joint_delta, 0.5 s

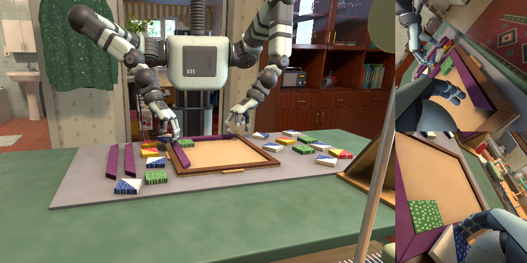R joints 123 46 38 128 25 20 -58, 439 -149 52, 0 0 -100, 82 58 0, 45, tips 13 9 104, 20 66 105, 5 66 105, -9 36 46. L joints 135 9 0 128 -31 -2 -82, 379 102 53, 0 0 -100, -23 97 0, 59, tips 13 -4 105, 20 -75 105, 5 -76 105, -8 -34 55. Torso joints 681. Base. Camera 1228 -171 297, -95 14 -28, 14 99 1

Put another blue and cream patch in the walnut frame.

R480272573503642617915485t501519497i498491499m500491498r500500500 L559652273518470378319501t500500500i500500500m500500500r500500500 B500500500
